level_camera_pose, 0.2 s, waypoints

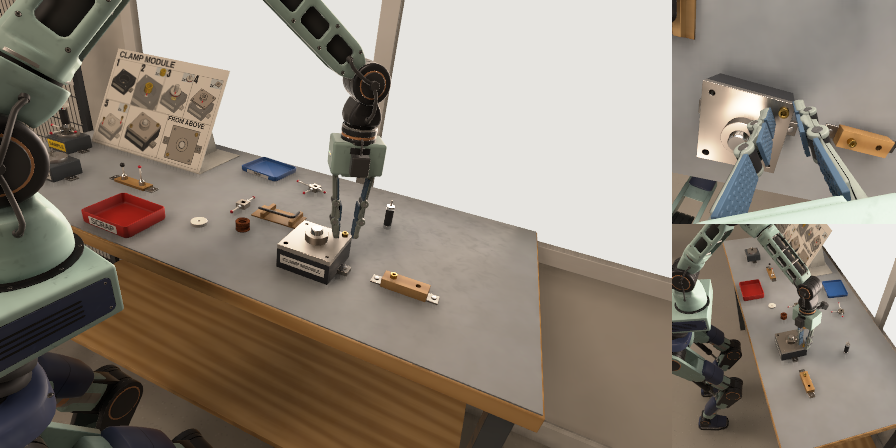R 63 391 682, 0 100 0, 99 0 12, 26. Base. Camera 468, 5 49 87, 99 -11 0
R516598421500600500599500512026 B500500500

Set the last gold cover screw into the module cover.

R516598421500600500599500513026
